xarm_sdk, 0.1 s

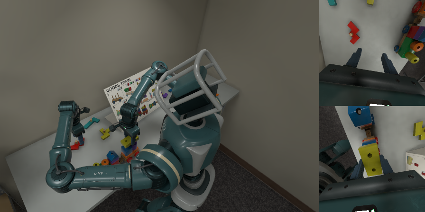R 307 71 148, 0 0 -100, 98 -21 0, 44. L 510 229 165, 0 0 -100, -98 20 0, 58. Base. Camera -111 532 938, 37 -65 -66, -83 -55 8
right.set_servo_cartesian([307.0, 70.8, 147.7, -179.9, -0.1, 78.1])
right.set_gripper_position(338)
left.set_servo_cartesian([510.1, 228.8, 164.8, -179.8, -0.1, -101.4])
left.set_gripper_position(449)
base.move(0.0, 0.0, 0.0)

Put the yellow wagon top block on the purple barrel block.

right.set_servo_cartesian([307.8, 70.7, 144.0, -179.9, -0.1, 78.0])
right.set_gripper_position(271)
left.set_servo_cartesian([510.2, 228.6, 164.6, -179.7, -0.1, -101.4])
base.move(-0.2, -0.1, 0.0)
